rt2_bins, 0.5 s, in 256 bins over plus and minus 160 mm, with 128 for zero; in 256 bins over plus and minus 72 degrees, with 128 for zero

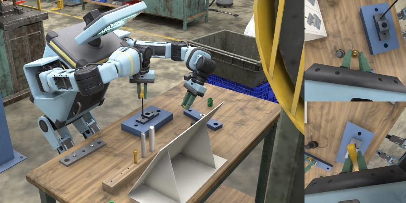R 409 -5 172, 0 0 -100, -84 -54 0, 15. L 575 109 119, -24 -41 -88, -87 50 0, 22. Base. Camera 1330 -1248 940, -51 73 -46, 82 57 -1

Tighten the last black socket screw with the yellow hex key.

0 128 128 127 128 128 230 255 128 128 128 128 128 128 254 128 128 128
